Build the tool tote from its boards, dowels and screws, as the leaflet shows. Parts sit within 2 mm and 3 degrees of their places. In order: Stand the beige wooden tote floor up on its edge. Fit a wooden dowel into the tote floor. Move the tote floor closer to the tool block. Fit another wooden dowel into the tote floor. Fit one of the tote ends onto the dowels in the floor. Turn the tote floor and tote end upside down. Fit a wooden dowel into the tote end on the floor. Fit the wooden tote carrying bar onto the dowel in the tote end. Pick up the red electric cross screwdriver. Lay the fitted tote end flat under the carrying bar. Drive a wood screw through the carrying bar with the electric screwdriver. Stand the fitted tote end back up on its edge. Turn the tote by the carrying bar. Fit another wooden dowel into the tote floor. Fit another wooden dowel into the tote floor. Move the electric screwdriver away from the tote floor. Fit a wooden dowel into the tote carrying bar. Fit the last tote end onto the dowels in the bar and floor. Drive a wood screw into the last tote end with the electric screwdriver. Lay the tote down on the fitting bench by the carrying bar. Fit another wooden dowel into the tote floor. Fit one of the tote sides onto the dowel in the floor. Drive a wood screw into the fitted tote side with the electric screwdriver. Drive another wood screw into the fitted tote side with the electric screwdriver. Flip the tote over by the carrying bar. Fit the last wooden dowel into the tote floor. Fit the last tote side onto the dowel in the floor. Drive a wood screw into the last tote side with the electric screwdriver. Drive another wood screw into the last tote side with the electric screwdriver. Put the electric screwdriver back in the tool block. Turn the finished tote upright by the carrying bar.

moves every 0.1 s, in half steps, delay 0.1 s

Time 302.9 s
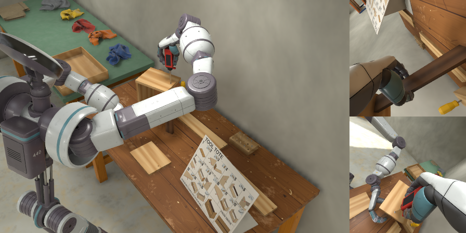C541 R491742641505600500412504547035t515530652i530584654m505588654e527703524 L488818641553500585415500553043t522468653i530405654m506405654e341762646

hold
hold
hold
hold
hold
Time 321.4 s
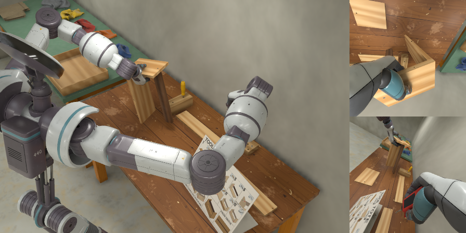C541 R568763558500600499463501593034t507530651i530581653m506589654e528722438 L457765660528506596484402510008t521452652i529423654m505423654e345692647

L490478551502484499500
L491488556502482499500
L492492555502482499500t507459477i500533485m502517493e509500499
L493492552502482499500e509500499
L496486553502482499500e511500498
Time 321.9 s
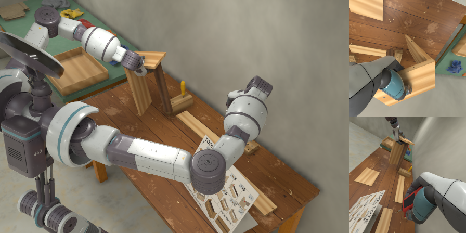C541 R568763558500600499463501593034t507530651i530581653m506589654e528722439 L454761674514505599482402508008t521451652i529424654m506423654e345691647

L497482554502482499500e512500497
L497484554500482500500e512502497
L498486553500482500500e515504498
L501482554501482497500e517502496
L501482554502484499500e519504497
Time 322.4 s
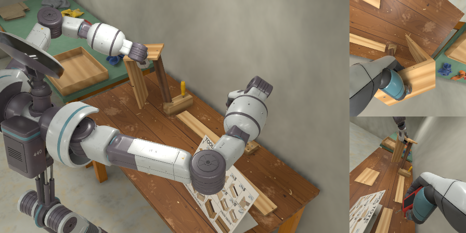C541 R568763558500600499463501593034t507530651i530581653m506589654e528722438 L453758688498505600481402505008t521451652i530423655m507422654e348691646

Rt511545484 L500482552502484499500e521504496
L500482552502482499500e523504495
L501480554500482500500e527504494
L501484554500482500500e527508494
L506492551502482499500e535514495
